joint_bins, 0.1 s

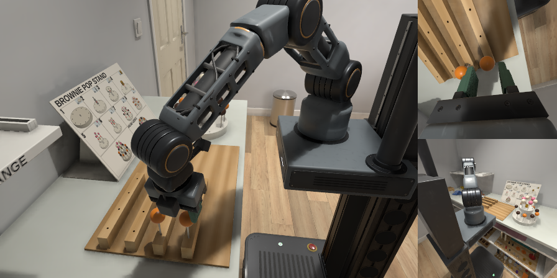R joints -50 49 75 -8 71 156, 405 377 143, -6 -29 -96, -98 20 0, 43. Torso joints 593. Base. Camera 295 760 539, 13 -85 -50, -99 -14 -1

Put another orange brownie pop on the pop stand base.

128 132 128 128 124 129 115 128 128 128 128
